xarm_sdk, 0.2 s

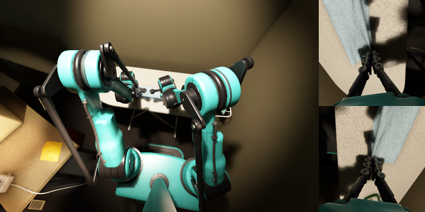R 489 43 909, 20 0 -98, 98 -1 20, 2. L 489 246 908, 20 0 -98, -98 0 -20, 2. Camera 36 11 1699, 44 7 -90, 16 -99 0
right.set_servo_cartesian([489.0, 43.1, 908.8, 168.4, -0.2, 89.4])
right.set_gripper_position(11)
left.set_servo_cartesian([489.2, 246.0, 907.7, -168.4, 0.0, -90.2])
left.set_gripper_position(11)

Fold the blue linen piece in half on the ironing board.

right.set_servo_cartesian([489.1, 42.7, 909.3, 168.4, -0.2, 89.4])
right.set_gripper_position(305)
left.set_servo_cartesian([489.2, 245.7, 909.0, -168.5, -0.1, -90.2])
left.set_gripper_position(305)
